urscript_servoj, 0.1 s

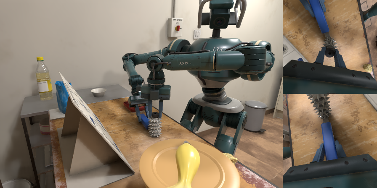R joints 74 57 -94 116 -100 39 -9, 440 -111 17, 26 59 -77, 92 -40 0, 34. L joints 98 12 -99 80 99 -85 100, 493 10 100, 0 0 -100, -56 83 0, 29. Torso joints 357. Base. Camera 992 469 414, -64 -70 -32, -74 68 0
servoj([1.2925, 1.0018, -1.6326, 2.0293, -1.7384, 0.6829, -0.1582]) # right
rq_move(177) # right
servoj([1.7154, 0.2166, -1.7233, 1.3924, 1.7314, -1.4759, 1.7525]) # left
rq_move(188) # left
set_torso([0.357])
set_base([0.000, 0.000, 0.0000])

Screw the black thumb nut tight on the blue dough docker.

servoj([1.2839, 0.9981, -1.6368, 2.0222, -1.7423, 0.6745, -0.1651]) # right
rq_move(255) # right
servoj([1.6941, 0.2182, -1.7078, 1.3918, 1.7099, -1.4828, 1.4334]) # left
rq_move(255) # left
set_torso([0.361])
